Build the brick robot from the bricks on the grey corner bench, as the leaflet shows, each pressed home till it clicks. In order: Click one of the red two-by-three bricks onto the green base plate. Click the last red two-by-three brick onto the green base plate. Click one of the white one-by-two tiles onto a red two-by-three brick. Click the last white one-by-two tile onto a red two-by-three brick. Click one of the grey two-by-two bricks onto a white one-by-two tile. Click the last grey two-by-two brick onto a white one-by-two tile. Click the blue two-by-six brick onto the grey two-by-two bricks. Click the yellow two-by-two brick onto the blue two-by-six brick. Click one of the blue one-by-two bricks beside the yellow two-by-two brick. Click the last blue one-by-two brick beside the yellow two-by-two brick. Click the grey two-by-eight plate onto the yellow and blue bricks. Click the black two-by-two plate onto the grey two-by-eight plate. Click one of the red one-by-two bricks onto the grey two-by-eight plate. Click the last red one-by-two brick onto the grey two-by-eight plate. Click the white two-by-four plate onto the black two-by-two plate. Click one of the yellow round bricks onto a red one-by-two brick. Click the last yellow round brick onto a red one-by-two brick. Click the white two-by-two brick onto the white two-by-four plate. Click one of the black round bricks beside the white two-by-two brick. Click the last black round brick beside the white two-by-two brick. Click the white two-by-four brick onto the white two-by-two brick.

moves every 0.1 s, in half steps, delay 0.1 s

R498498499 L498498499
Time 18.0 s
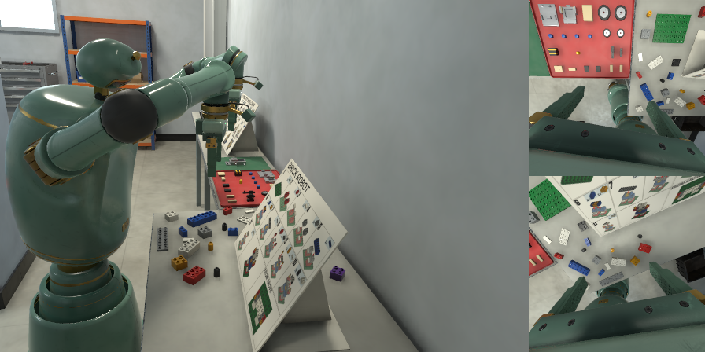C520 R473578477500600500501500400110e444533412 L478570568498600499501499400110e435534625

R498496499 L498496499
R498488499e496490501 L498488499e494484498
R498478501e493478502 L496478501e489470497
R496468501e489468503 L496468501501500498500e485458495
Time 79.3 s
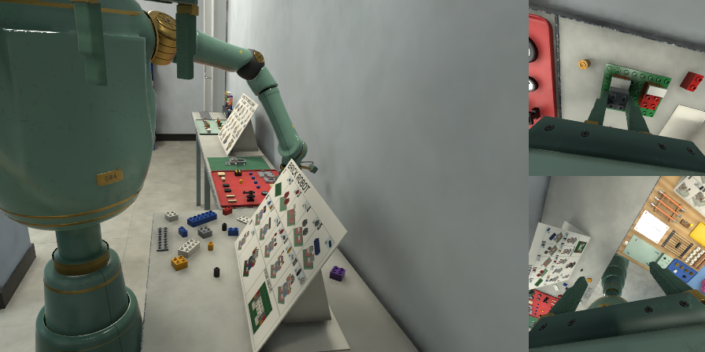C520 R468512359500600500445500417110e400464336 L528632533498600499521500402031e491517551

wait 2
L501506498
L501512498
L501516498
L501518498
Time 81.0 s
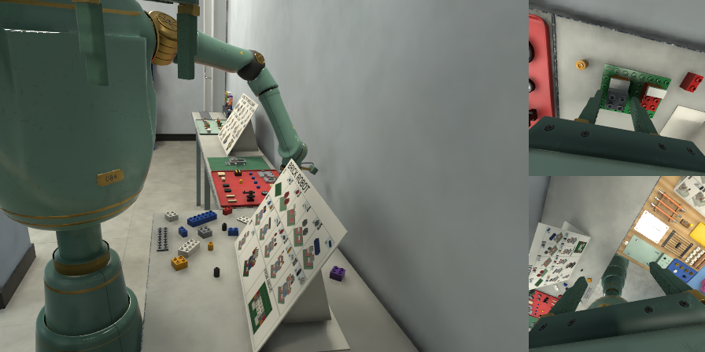C520 R468512359500600500445500417110e400464336 L528632532499600499521499402048e491518551

L499478502
L496458499500502500500
L476454489500510500500
L452460477500520500500
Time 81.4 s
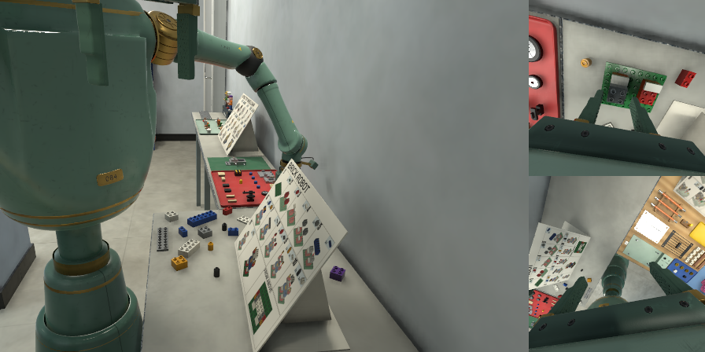C520 R468512359500600500445500417110e400464336 L527627532499600499519499402048e489515553

L432474469500530500500
L419488463500536500500
L418498461499538502500
L424502461499538502500
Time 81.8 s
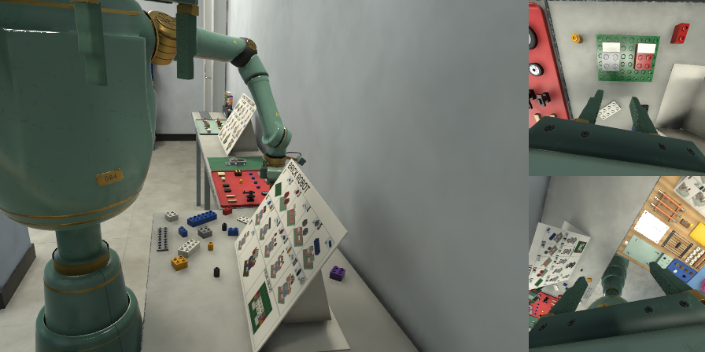C520 R468512359500600500445500417110e400464336 L511622525499600499494499400048e484509559

L427504464500538500500
L427504464500538500500
L427502466499538502500
L428502468499538502500
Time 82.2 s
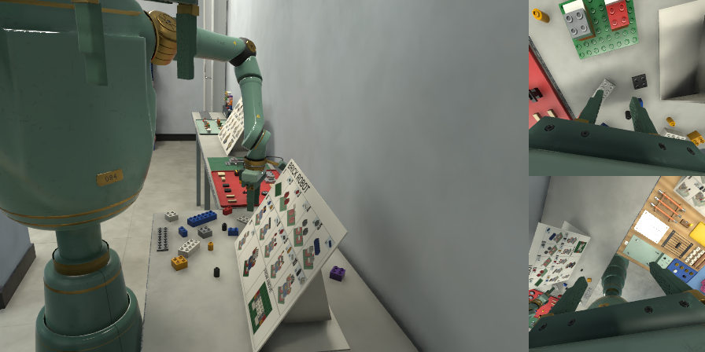C520 R468512359500600500445500417110e400464336 L497623518499600500470500405048e484510559

L428504468500538500500
L427506466500538500500
L424508467500538500500
L421508464500538500500
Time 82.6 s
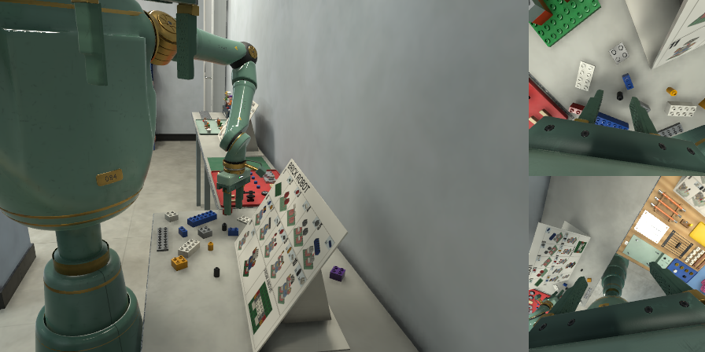C520 R468512359500600500445500417110e400464336 L480624510499600501442500419048e485514557

L424508462500534500500e518538474
L431510465500530500500
L448514472500522500500
L463516483499514502500
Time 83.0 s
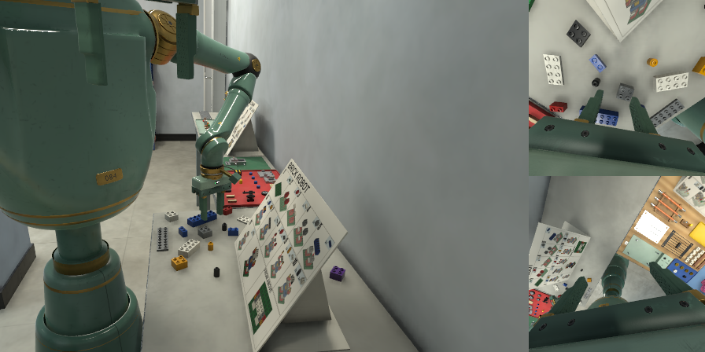C520 R468512359500600500445500417110e400464336 L466626503499600501425500433048e489523551

L482510490
L494504498500502500500
hold
hold
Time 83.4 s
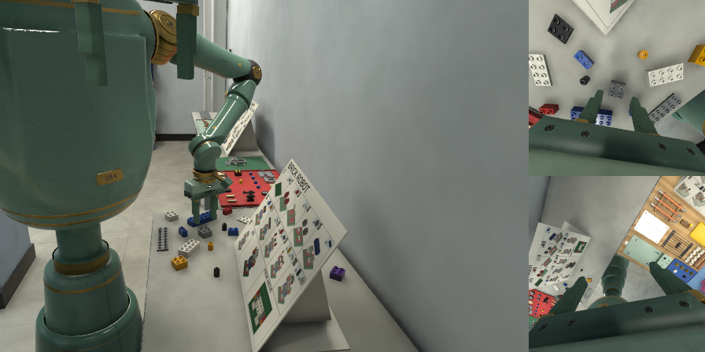C520 R468512359500600500445500417110e400464336 L464628502499600501423500436048e489525550

hold
L499518502
L499536502
L498544501
L499542502
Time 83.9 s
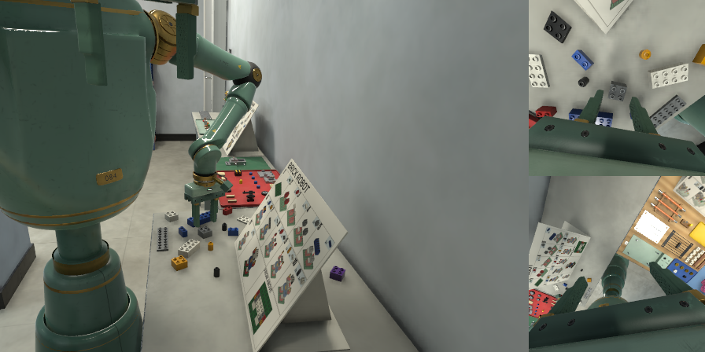C520 R468512359500600500445500417110e400464336 L463633502499600501424500436048e489529548

L500532500
L498518499
L498506499
L500502500
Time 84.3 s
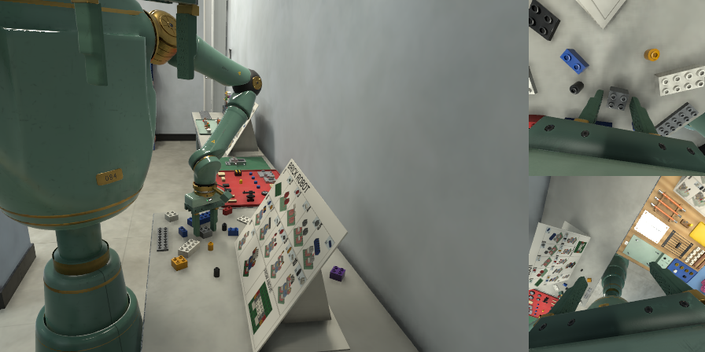C520 R468512359500600500445500417110e400464336 L463639503499600501424500436048e489532546

hold
L500500500500500500460
L500498500500500500460
L500498500500500500466
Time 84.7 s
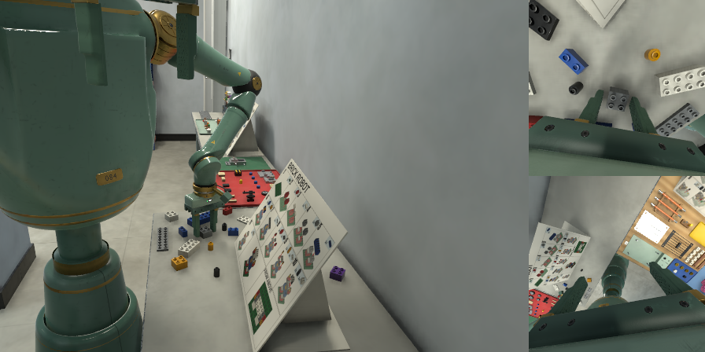C520 R468512359500600500445500417110e400464336 L463639502499600501424500436031e489532546

hold
hold
hold
L500486500
L500468500
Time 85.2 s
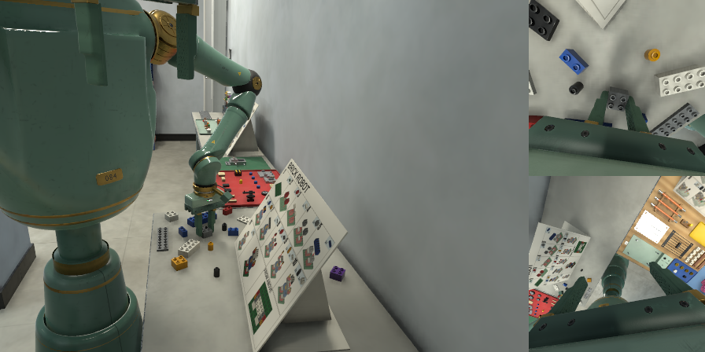C520 R468512359500600500445500417110e400464336 L464639502499600501424499436031e489532546

L498456499
L498456499
L498472499
hold
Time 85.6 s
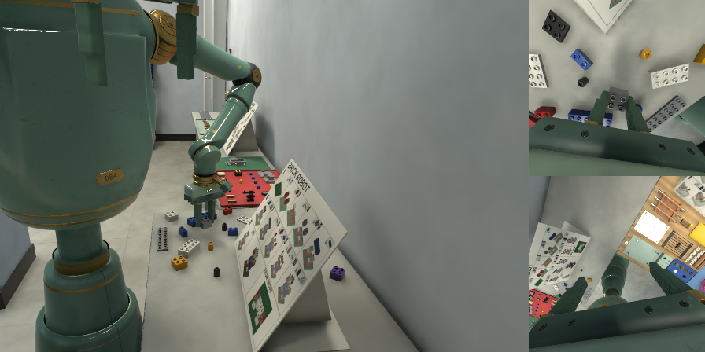C520 R468512359500600500445500417110e400464336 L463630502499600501423499436031e489526550

hold
L500500500
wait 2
L514484510500494500500
L530470524500486500500
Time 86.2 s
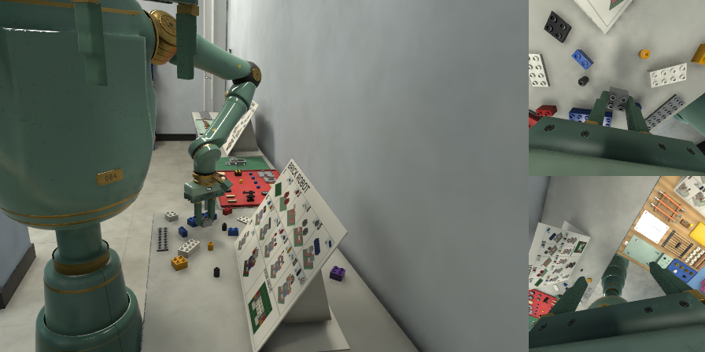C520 R468512359500600500445500417110e400464336 L463630502499600501424499435031e489526550

L552468536500474500500
L568474545500466500500
L579480544500462500500
L578484538500462500500
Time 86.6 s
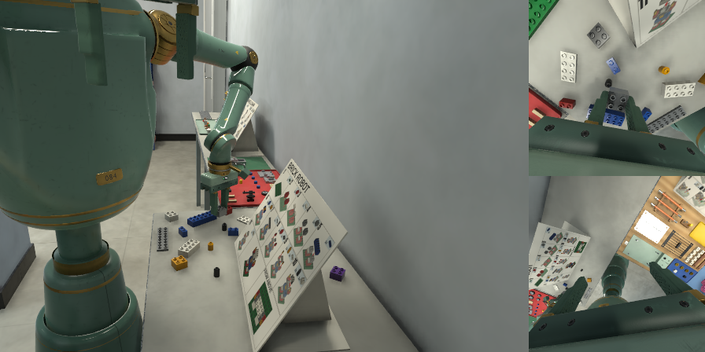C520 R468512359500600500445500417110e400464336 L477623511498600500441499419031e485513558

L580486532500462500500
L577488527500462500500
L577488523500460500500
L578488519501460498500
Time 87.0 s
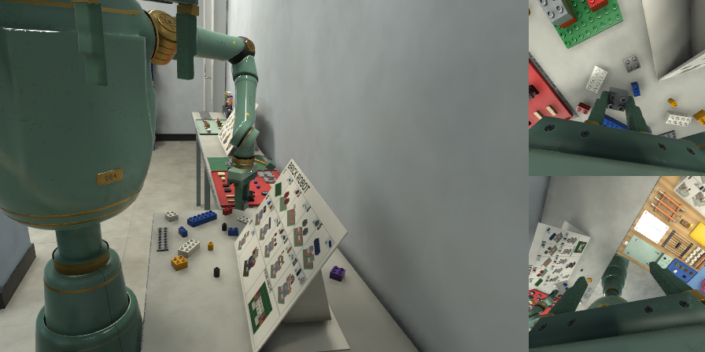C520 R468512359500600500445500417110e400464336 L492621517498600500462499407031e483509560

L577490515501462498500
L579490509500462500500
L582490504500462500500
L588494499501462498500
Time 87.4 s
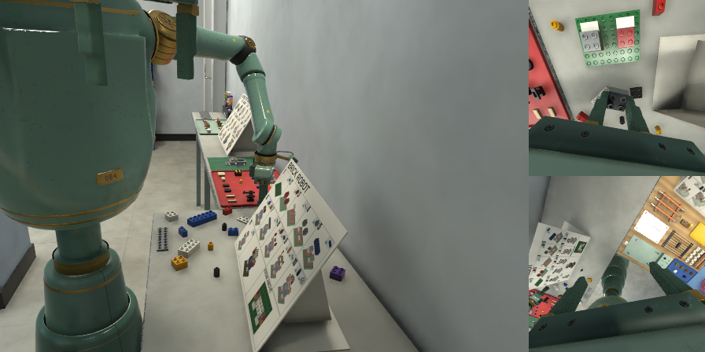C520 R468512359500600500445500417110e400464336 L511618519498600499494499400031e484509558

L590502493501462498500
L586510490500466500500
L564528490500476500500e534528462
L536544492501484498500
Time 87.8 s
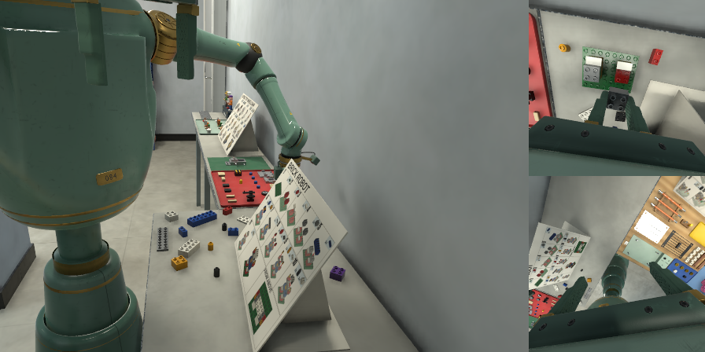C520 R468512359500600500445500417110e400464336 L528621518498600499518499402031e491514552

L514546496
L500540500
L498528499
L498516499
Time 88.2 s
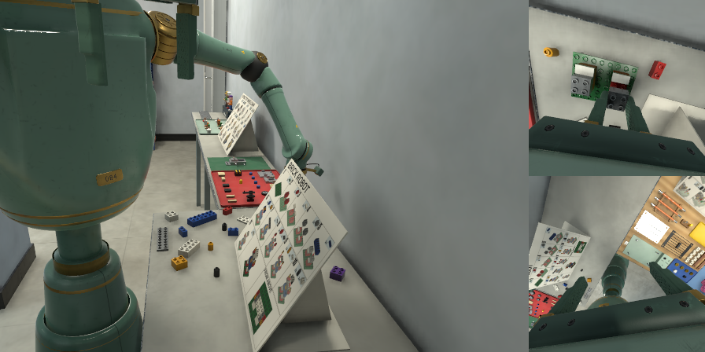C520 R468512359500600500445500417110e400464336 L530630517499600499521499402031e494519547

hold
hold
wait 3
L504502501
L508504502
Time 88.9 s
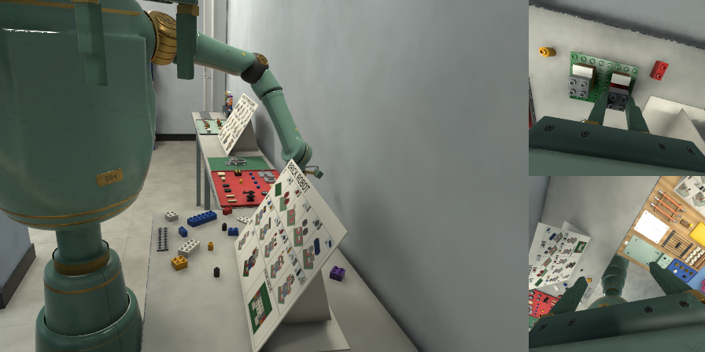C520 R468512359500600500445500417110e400464336 L530630517499600499521499402031e494520547

L507504504
L505502504
L502502499
L501502496
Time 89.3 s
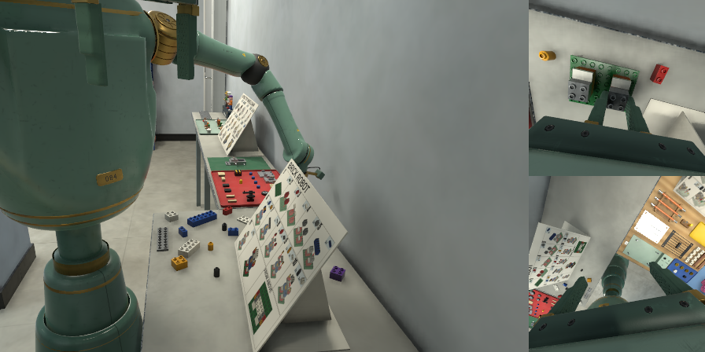C520 R468512359500600500445500417110e400464336 L531631518499600499521499402031e495521546

L500502500
L498502506
L498500508
hold
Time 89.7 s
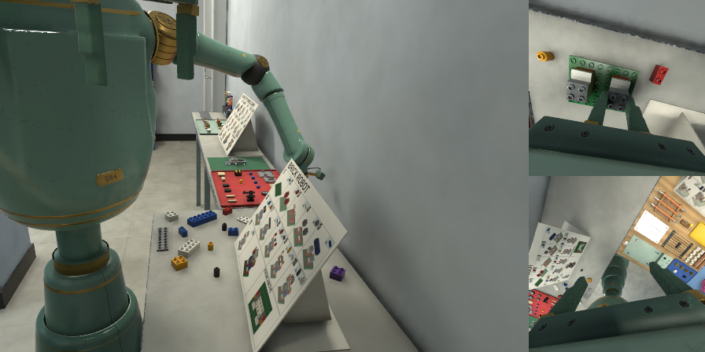C520 R468512359500600500445500417110e400464336 L532632517499600499521499402031e495521546

hold
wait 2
L498506499
L498510501
L498514501
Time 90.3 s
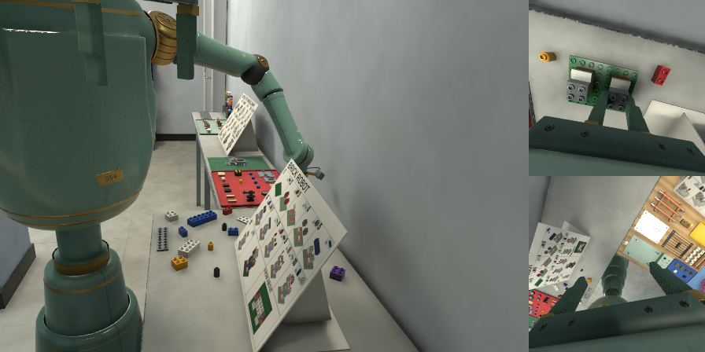C520 R468512359500600500445500417110e400464336 L531632518499600499521499402031e494521546

L498518501
L498516501
hold
hold
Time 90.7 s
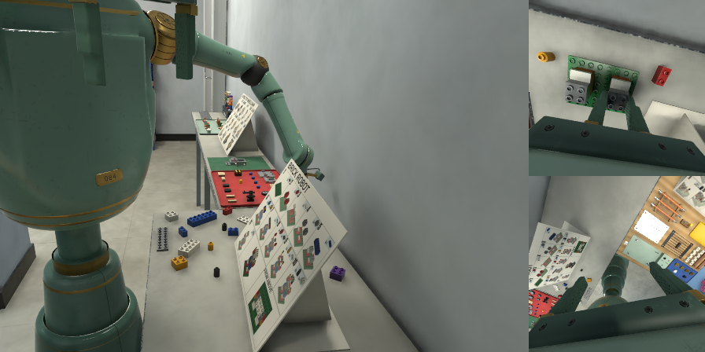C520 R468512359500600500445500417110e400464336 L531633518499600499521499402031e495522545

hold
hold
L498508501
L496500501499500502517
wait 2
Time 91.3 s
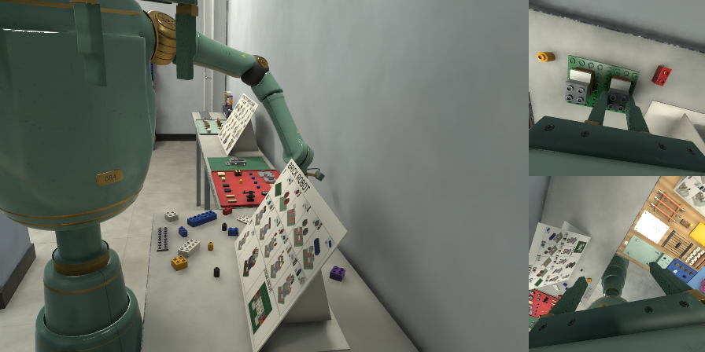C520 R468512359500600500445500417110e400464336 L531633518499600499521499402047e494521546

L498498499
L500494500
L502474501
L498454499500504500500
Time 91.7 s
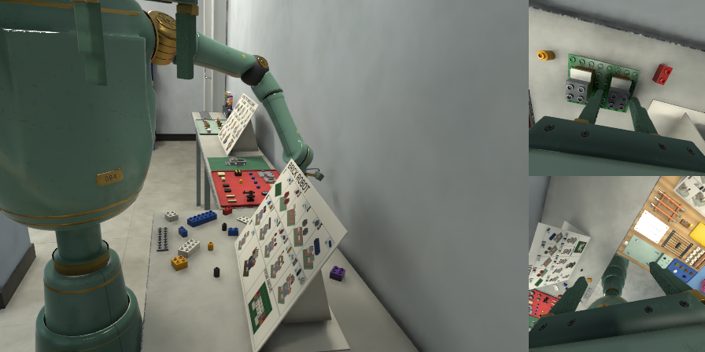C520 R468512359500600500445500417110e400464336 L531632518499600499521499402048e494521546

L480448502500520500500
L458456506500538500500
L439472507500556500500
L429488508502566501500
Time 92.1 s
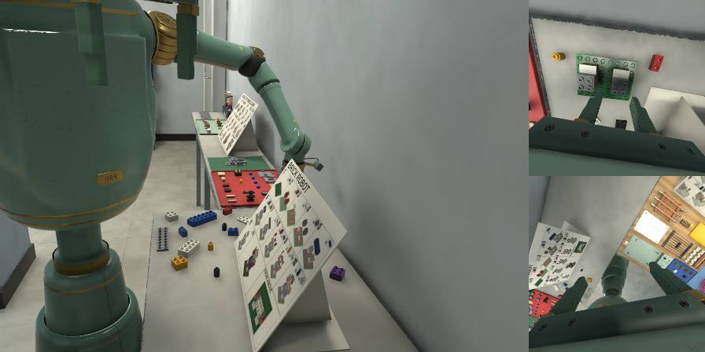C520 R468512359500600500445500417110e400464336 L526622519499600499502499400048e489513554

L427498507500570500500
L429502506499570502500
L429502506499570502500
L430502504500570500500
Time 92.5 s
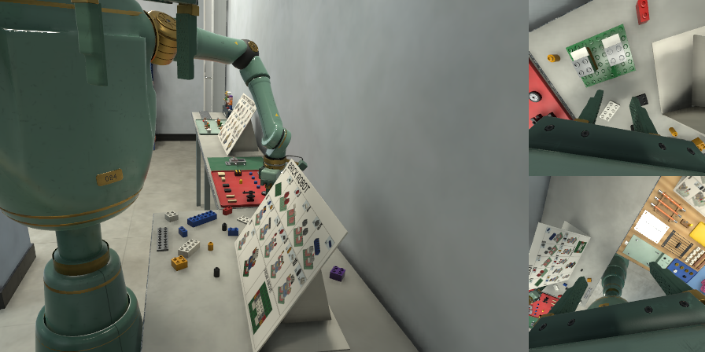C520 R468512359500600500445500417110e400464336 L510622520498600500453499412048e485510558

L434502505500570500500
L436504506500570500500
L438504506500570500500
L438506504500570500500
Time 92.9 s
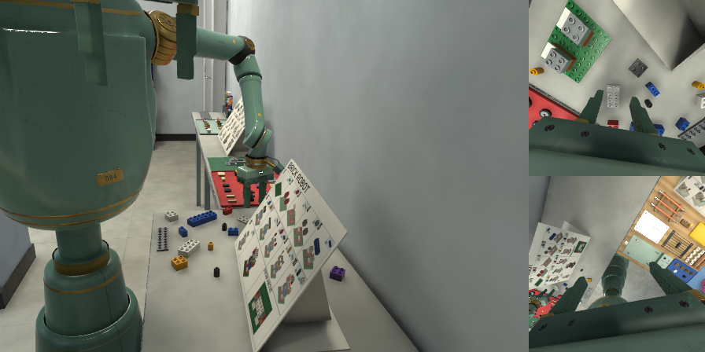C520 R468512359500600500445500417110e400464336 L498622521499600501419500442048e483508560

L436506504499570502500
L436504506501568502500
L435504508500568500500
L433506507500570500500
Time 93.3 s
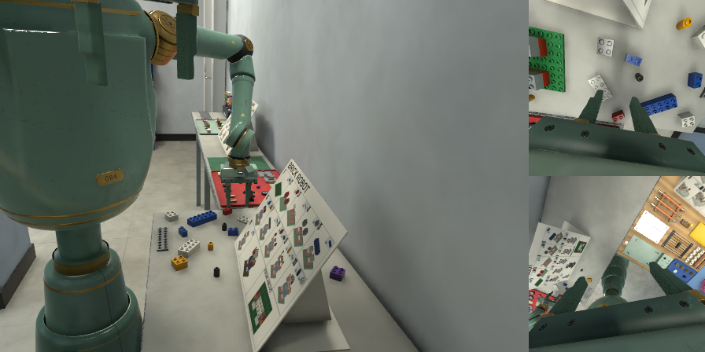C520 R468512359500600500445500417110e400464336 L485623522499600501401499489048e481508561

L431508507500570500500
L429510506500570500500
L427510507500566500500
L427510507500562500500
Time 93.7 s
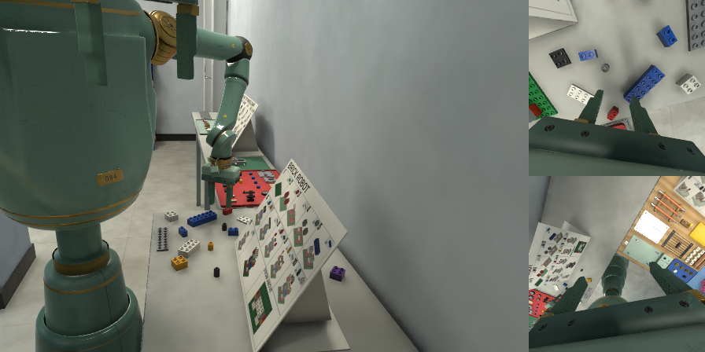C520 R468512359500600500445500417110e400464336 L470625524500600502408500539048e481509561

L442514506500548500500
L460516503500532500500
L480510504500516500500
L493504502
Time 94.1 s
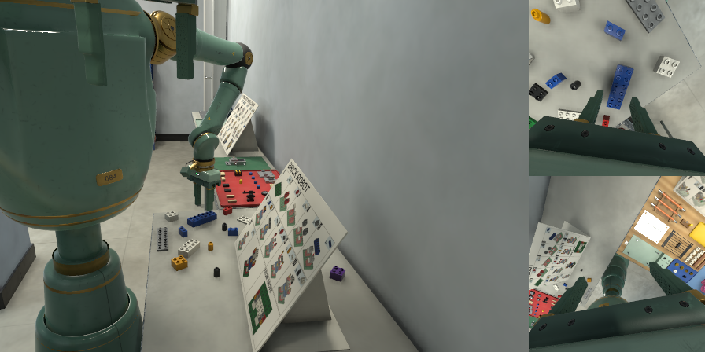C520 R468512359500600500445500417110e400464336 L458628526501600501428500569048e481514560

hold
hold
hold
L502516499
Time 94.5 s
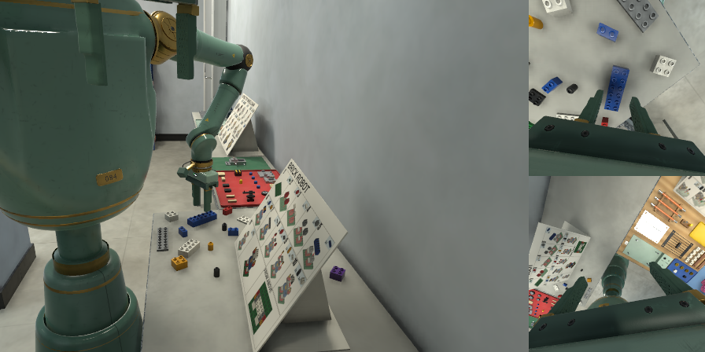C520 R468512359500600500445500417110e400464336 L457629526501600501430500571048e481515560

L504534499
L504544501
L502540501
L502530501
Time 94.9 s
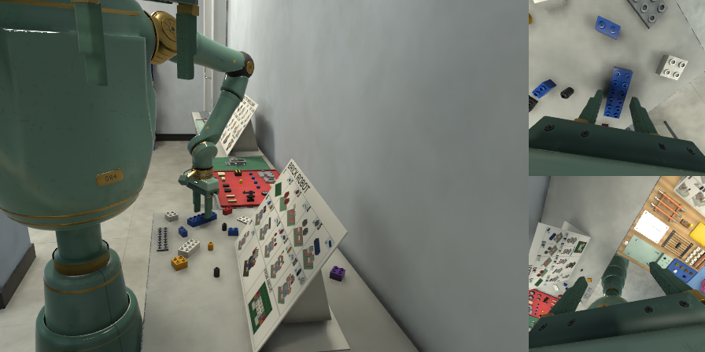C520 R468512359500600500445500417110e400464336 L458637526501600501430500571048e483521557

L499518502
hold
hold
hold
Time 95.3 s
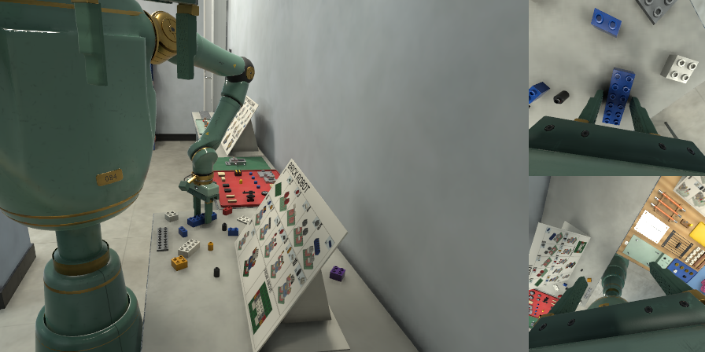C520 R468512359500600500445500417110e400464336 L458639526501600501429500571048e483523556

L500500500500500500460
L500500500500500500460
L500500500500500500460
L500498500500500500490
L500498500500500500490
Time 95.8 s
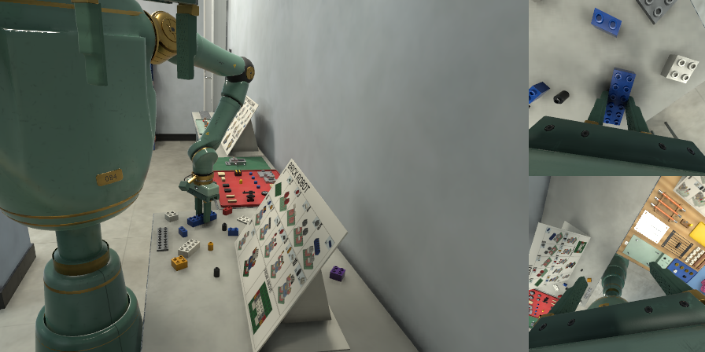C520 R468512359500600500445500417110e400464336 L458639526501600501429500571031e483523556

L500500500500500500490
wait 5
L500484500
L500468500
L500456500
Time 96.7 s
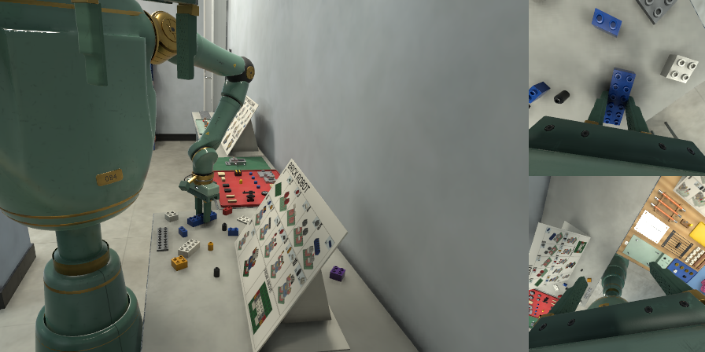C520 R468512359500600500445500417110e400464336 L458638526501600501429500571031e483523556

L500456500
L500470500
hold
hold
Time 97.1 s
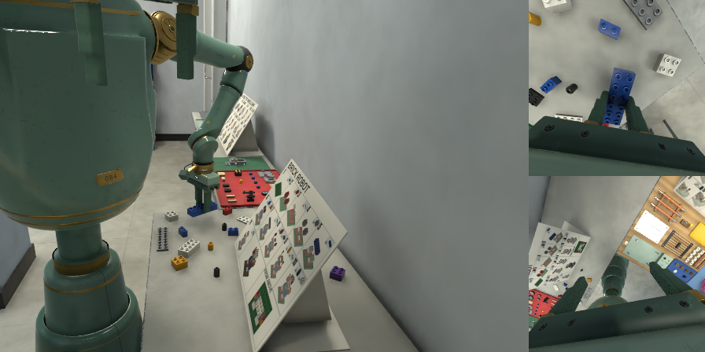C520 R468512359500600500445500417110e400464336 L458630526501600501429500571031e482515559

hold
L516488501500494500500
L535476502500488500500
L564474502500478500500
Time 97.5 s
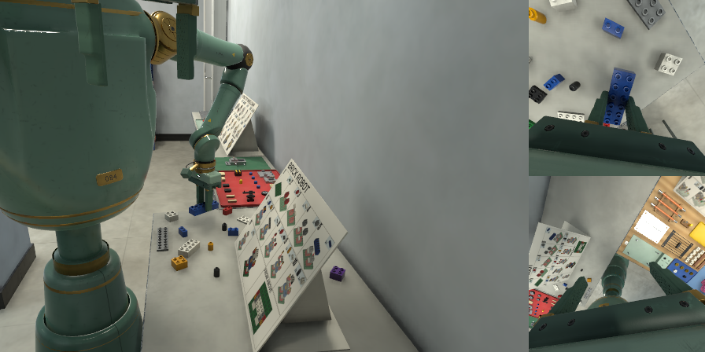C520 R468512359500600500445500417110e400464336 L461628526501600501427500569031e482514560

L585478502500470500500
L595482503500464500500
L594484501500462500500
L589486502500462500500
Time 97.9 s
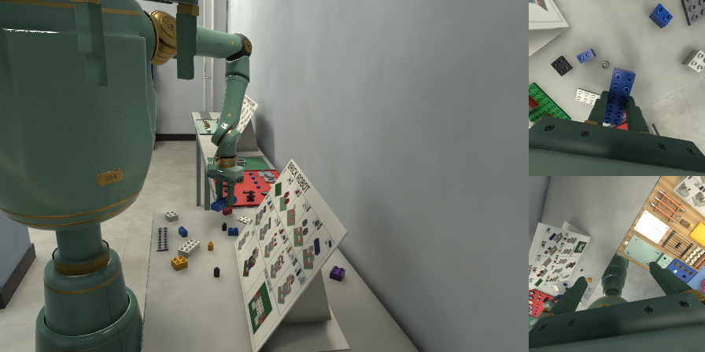C520 R468512359500600500445500417110e400464336 L478624527500600502414499551031e480507562

L585488501500462500500
L583490502501462498500
L584492500501462498500
L584492500500462500500
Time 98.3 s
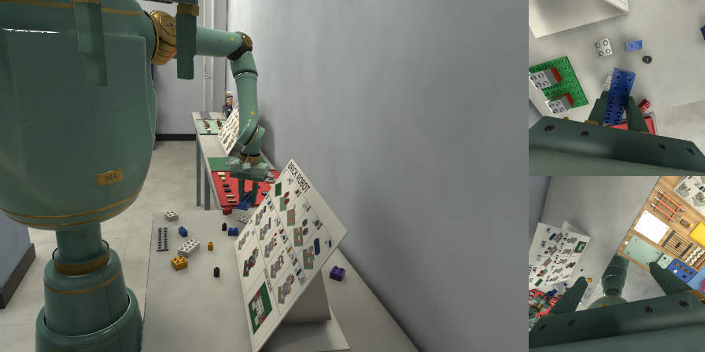C520 R468512359500600500445500417110e400464336 L496622527500600502403500525031e481505562

L587492501500462500500
L589492502500462500500
L589494502500464500500
L585502501501468498500
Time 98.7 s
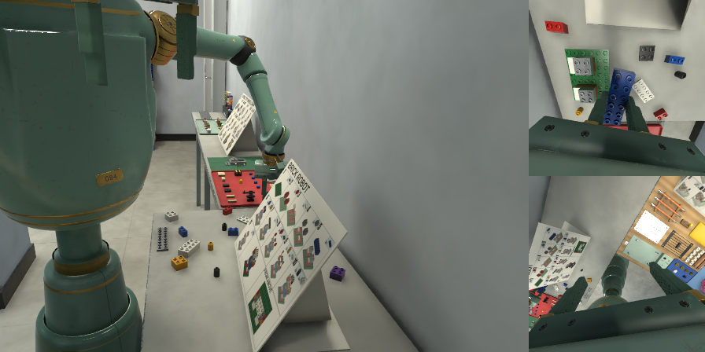C520 R468512359500600500445500417110e400464336 L515620526499600501400499498031e483508559

L577512502501474498500
L551522503501482498500
L527524502500488500500
L508520500
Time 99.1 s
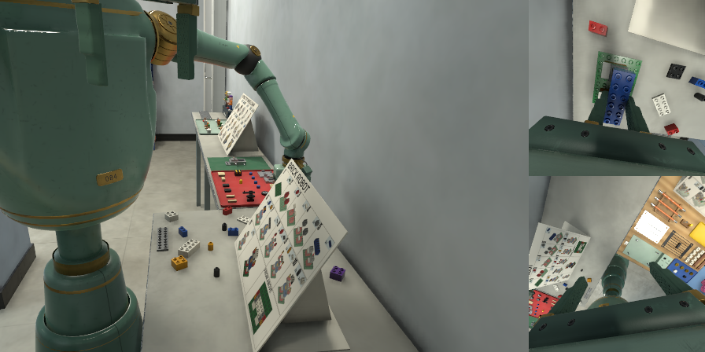C520 R468512359500600500445500417110e400464336 L529624527499600501402499480031e489516554

L502514501
hold
hold
hold
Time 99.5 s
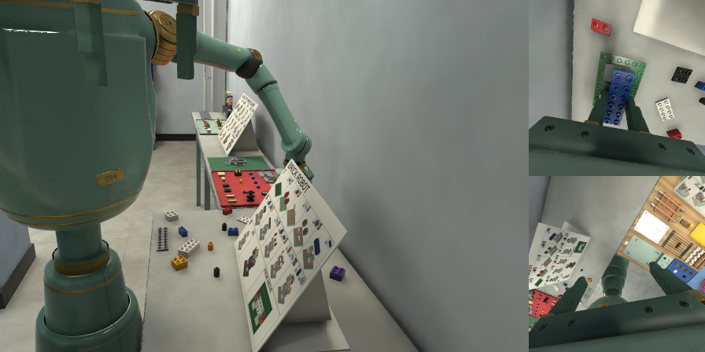C520 R468512359500600500445500417110e400464336 L529626527499600501402499480031e489517553

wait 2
L498504499
L498508499
L499506504
L500502506
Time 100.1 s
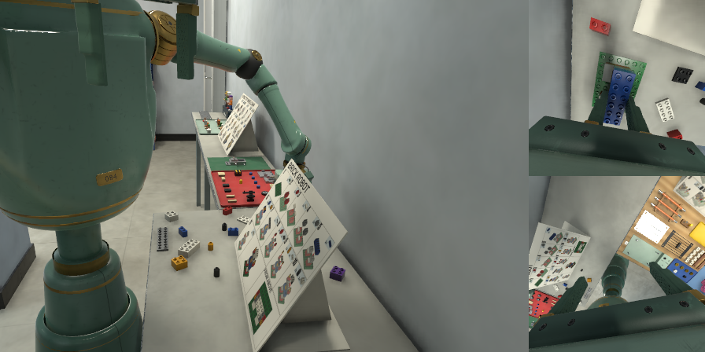C520 R468512359500600500445500417110e400464336 L529627527499600501402499480031e489517552

L500502500
L500502494
hold
L499502496
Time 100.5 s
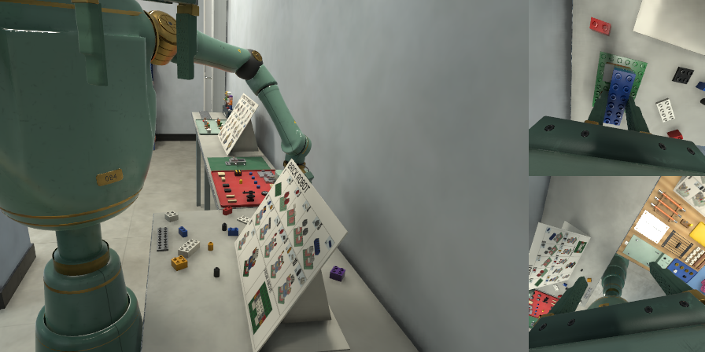C520 R468512359500600500445500417110e400464336 L529627526499600501402499480031e490518552

hold
hold
hold
L500506500e509500492
L500510500e506502493
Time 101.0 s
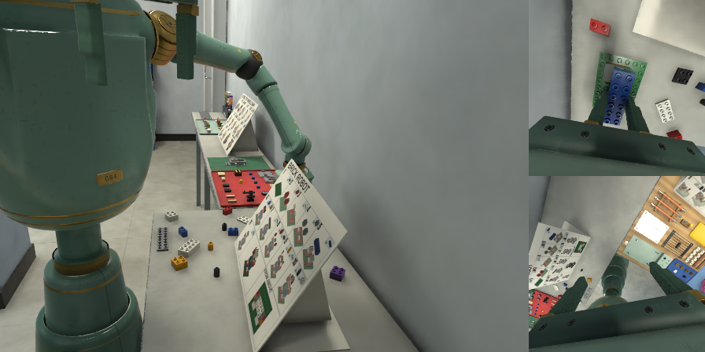C520 R468512359500600500445500417110e400464336 L529627526499600501402499480031e490518552

L500518500e507510490
L499524502
hold
hold
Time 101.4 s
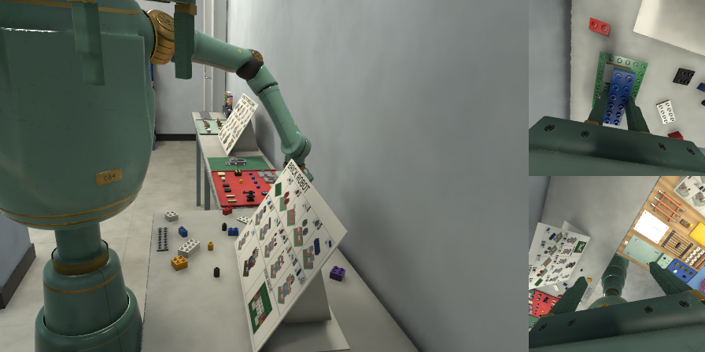C520 R467512359500600500445500417110e400464336 L529628526499600501402499480031e491518551

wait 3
L499508502
L499502502500500500517
L499500502
hold
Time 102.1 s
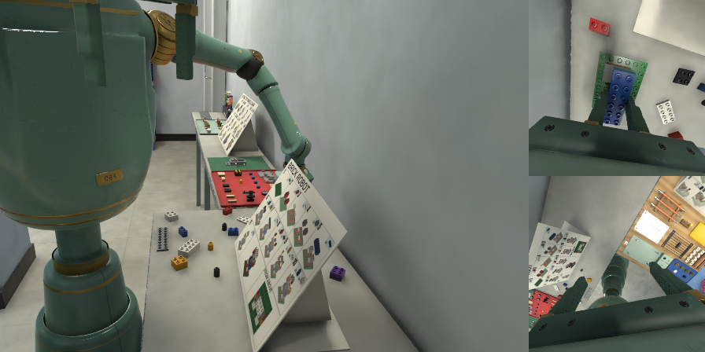C520 R468512359500600500445500417110e400464336 L529628526499600501402499480038e490518551

hold
L500494500
L500476500
L496458499
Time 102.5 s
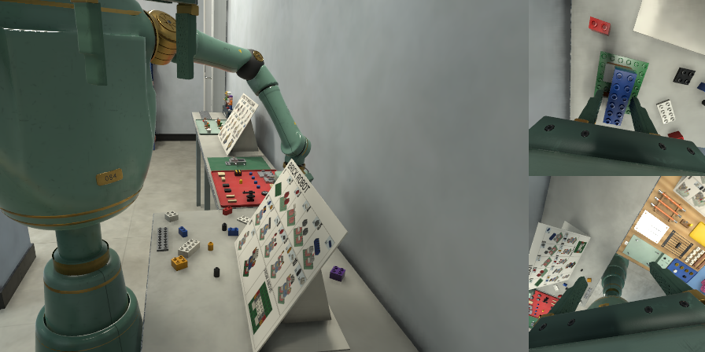C520 R468512359500600500445500417110e400464336 L529628526499600501402499480048e490517551

L474454490500496500500
L446462478500494500500
L423478464500490500500
L406494453499488502500
